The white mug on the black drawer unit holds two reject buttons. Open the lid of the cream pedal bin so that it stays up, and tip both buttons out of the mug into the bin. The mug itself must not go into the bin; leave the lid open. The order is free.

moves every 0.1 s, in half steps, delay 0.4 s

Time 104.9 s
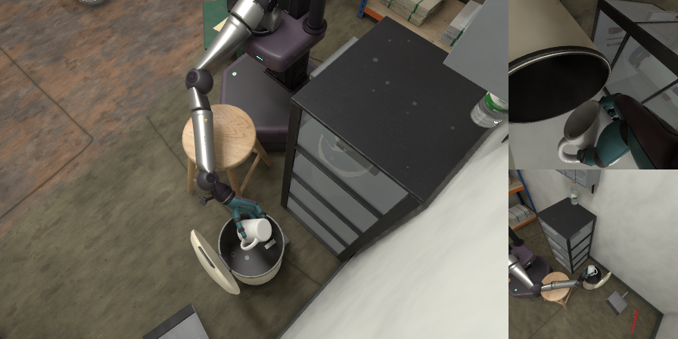C566 R487782316538512408568564537069t516507625i521590625m505592625r487591622l472588609e442732438

R508494498491492523500
R510494499489488531500
R513492498486486536500
R514492499484484539500i499480499m499488499r501495500
R513492498484486539500
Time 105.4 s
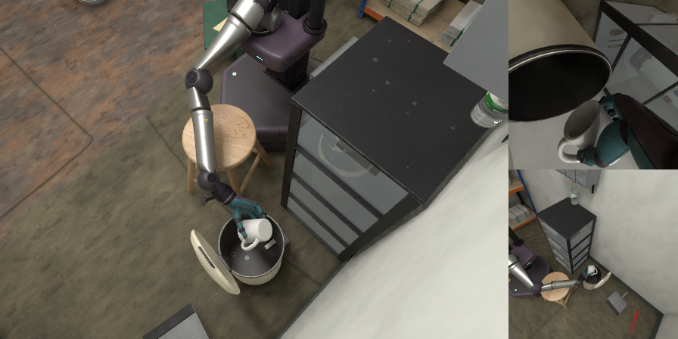C566 R488782316539512409565567537069t516507625i521590625m505592625r487591622l472588609e441731438

R513490501484484539500
R511490502484484539500
R512490503484484539500
R511488504482484538500
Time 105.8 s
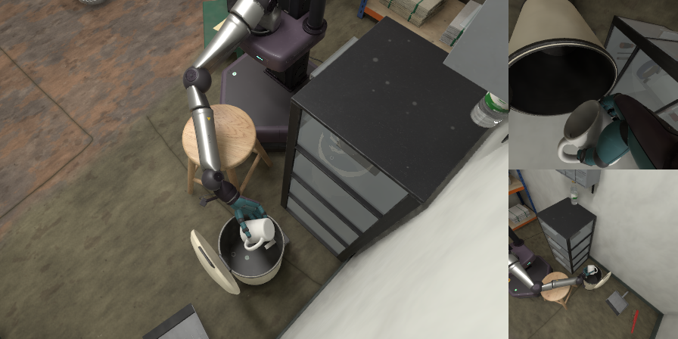C566 R489782316543514411549580536069t516507625i521590625m504592625r488591622l472588609e441726436

R511488504482484538500
R510486506481484537500
R512486507482482538500
R512484507481482537500
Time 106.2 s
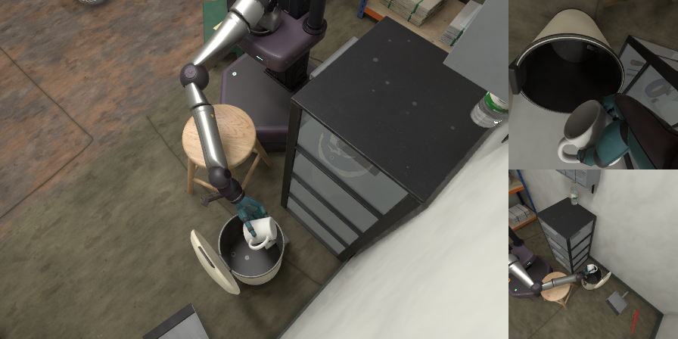C566 R491781316547515413530590532069t516507625i521590625m504592625r488591622l472588609e440720434

R510482506481482537500
R511482504479480536500
R511482504480478535500
R511480502480478535500
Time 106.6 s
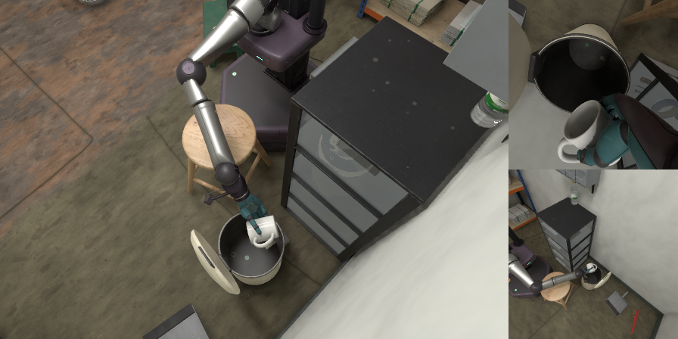C566 R494780316552518416504597523069t516507625i521590625m504592625r488591622l472588609e439713432

R509480501478478534500
R512480500478478534500
R512482500480478530500
R510484499483482525500
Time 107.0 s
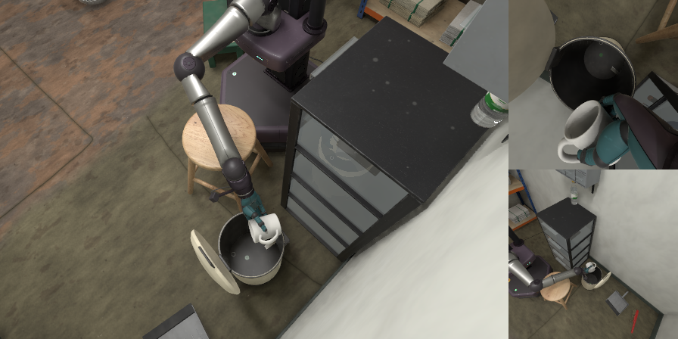C566 R496777317557520420482598511069t515507625i521590625m504592625r488591622l472588609e439704430

R507486500488486521500
R506490501491490516500
hold
hold
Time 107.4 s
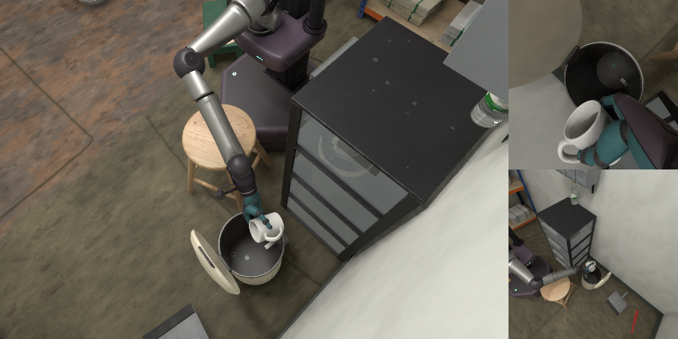C566 R498775317563522425463593496069t515507625i521590625m504592625r488591622l472588609e441697427

hold
hold
R500492500497498501500
R498486499495496504500
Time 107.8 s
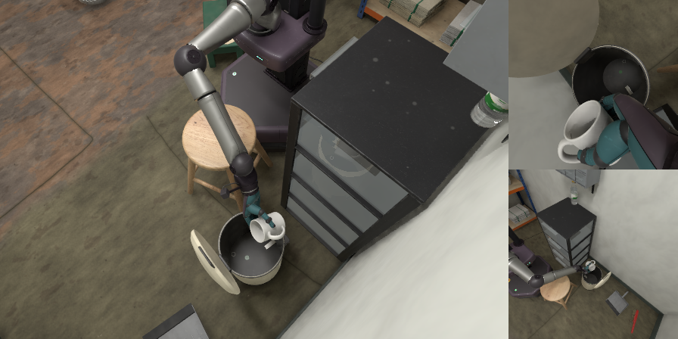C566 R499774317565524428455589489069t515507625i521590625m504592625r488591622l472588609e443693426

R497476498491492508500
R494468499486490513500
R491456499481488517500
R491448499477484519500
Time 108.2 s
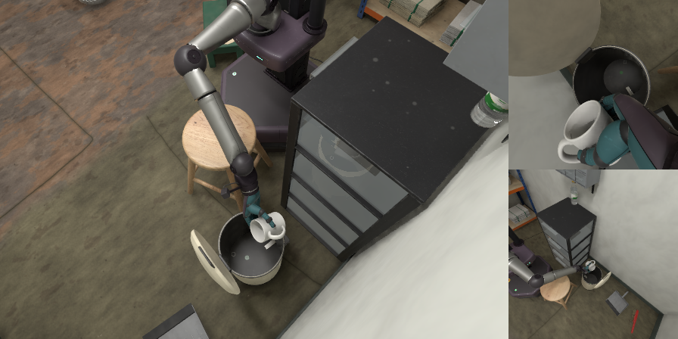C566 R499773317566524429454588487069t515507624i521590625m504592625r488591622l472588609e443693426

R491446499474484522500
R490446497474482522500
R490446497474482522500
R493444496474482522500
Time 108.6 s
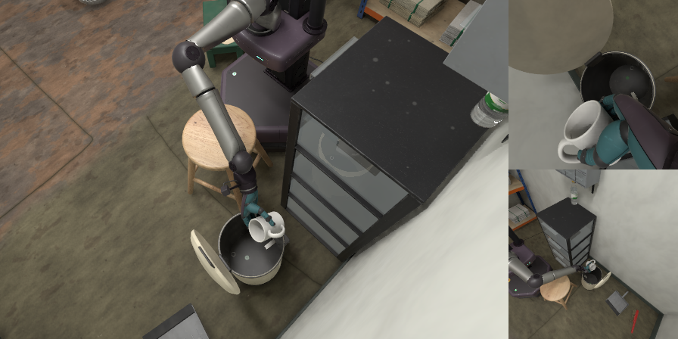C566 R498769316568523430450584479069t515507624i521590625m504592625r488591622l472588609e442691427

R496440500474482522500
R497438501474482522500
R495432501474482522500
R493430500475482523500
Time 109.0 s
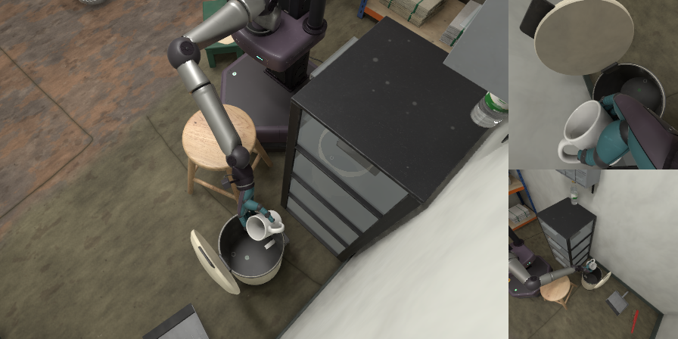C566 R496760316572522434442572461069t515507624i521590625m504592625r488592622l472588609e439689430

R493426500474484522500
R496426500474484522500
R497424501474482522500
R497422498474482522500
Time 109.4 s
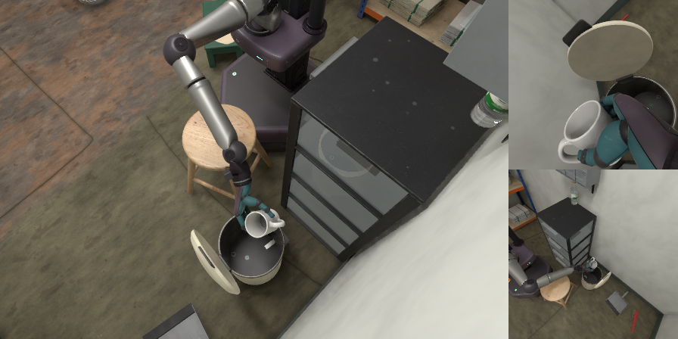C566 R496751316576522439439558446069t514507624i521590625m504592625r488592622l472588609e435690434

R495416497475482523500
R495412497474482522500
R498402499476482518500
R502398501478482515500
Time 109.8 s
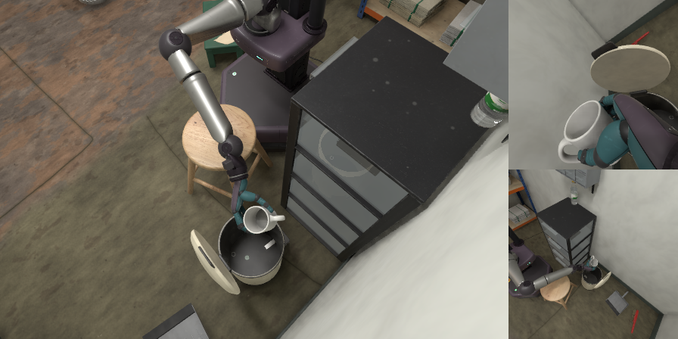C566 R495739315578524443438541433069t514507624i521590625m504592625r488591622l472588609e432688437

R503394502479482513500
R505394503480482511500
R507392504482482511500t503535494m501489500r499495500l499500500
R510390506483482509500
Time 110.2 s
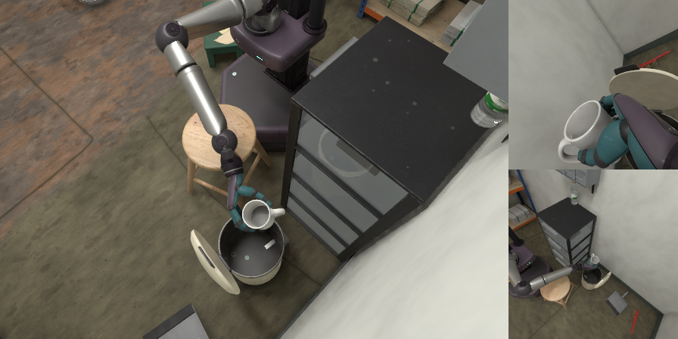C566 R495726315581525447442524422069t514506624i521590625m504592625r488591622l472588609e430683439

R512388507483484509500
R516390509483484509500
R518392508487484506500t503535494r501494500l501502499
R522392506491484504500
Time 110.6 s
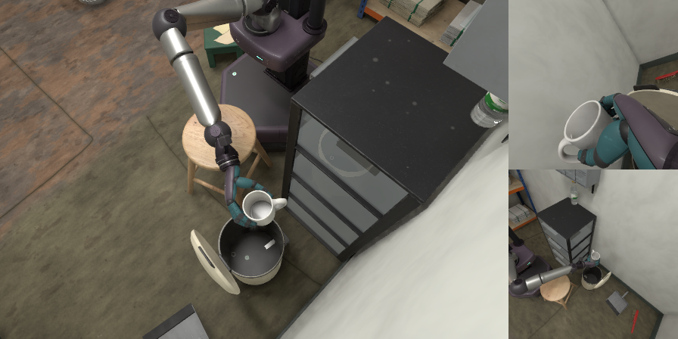C566 R496709315584525453449511415069t514506624i521590625m504592625r487591622l472588610e431674442

R527394506495484501500
R528394507497484501500
R532396512497484501500
R539396516500482500500
